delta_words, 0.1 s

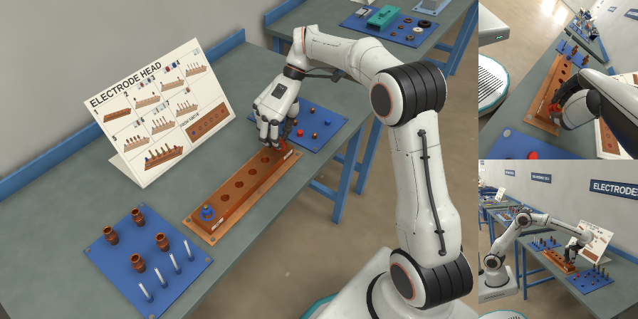R 70 763 778, -1 100 0, -70 0 -71, 19, tips 22 46 177, 34 86 178, 9 87 178, -14 57 94, -30 55 85. Base. Camera 826, -5 73 68, 100 7 0

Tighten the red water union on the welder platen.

R right 1 down 1 away 1 tipaway 0 close 17t502520493i498491496m499492495r500500496l501501496 B500500500
